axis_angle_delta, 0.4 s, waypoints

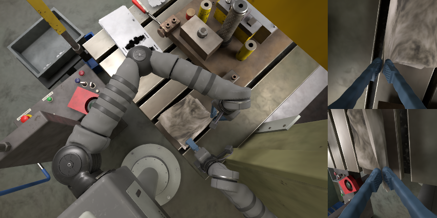R 352 37 96, 9 57 -82, 2 -82 -57, 2. L 517 47 100, -7 -6 -100, 0 100 -6, 3. Camera 259 110 947, 13 14 -98, 74 -68 0

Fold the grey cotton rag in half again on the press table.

right position: -0.1 -5.4 -5.8; rotation: -0.98 -0.21 0.00 19.3; gripper: 0.5
left position: 0.1 -5.8 -6.3; rotation: -0.64 0.77 0.00 3.7; gripper: 0.5
